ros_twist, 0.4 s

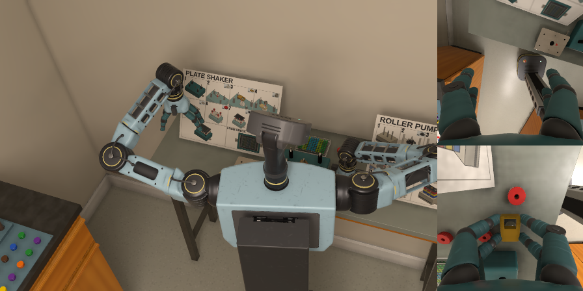R 356 -211 25, 1 5 -100, -97 26 0, 26, tips 19 -21 130, 19 22 131, -19 21 131, -19 -21 131. L 378 346 345, 0 0 -100, 0 -100 0, 112, tips 19 66 131, 19 -66 131, -19 -66 131, -19 66 131. Base. Camera -830 -96 1638, 64 17 -75, 12 -98 -12

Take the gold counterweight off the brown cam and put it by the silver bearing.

right_twist: {linear: {x: 0.003, y: 0.003, z: -0.001}, angular: {x: 0.00, y: 0.00, z: 0.00}}
right_gripper: {position: 0.011}
right_thumb: {thumb_x: 0.000, thumb_y: 0.000, thumb_z: 0.000}
right_index: {index_x: 0.000, index_y: 0.000, index_z: 0.000}
right_middle: {middle_x: 0.000, middle_y: 0.000, middle_z: 0.000}
right_ring: {ring_x: 0.000, ring_y: 0.000, ring_z: 0.000}
left_twist: {linear: {x: 0.000, y: 0.000, z: 0.000}, angular: {x: 0.00, y: 0.00, z: 0.00}}
left_gripper: {position: 0.112}
left_thumb: {thumb_x: 0.000, thumb_y: 0.000, thumb_z: 0.000}
left_index: {index_x: 0.000, index_y: 0.000, index_z: 0.000}
left_middle: {middle_x: 0.000, middle_y: 0.000, middle_z: 0.000}
left_ring: {ring_x: 0.000, ring_y: 0.000, ring_z: 0.000}
cmd_vel: {linear: {x: 0.000, y: 0.000}, angular: {z: 0.000}}
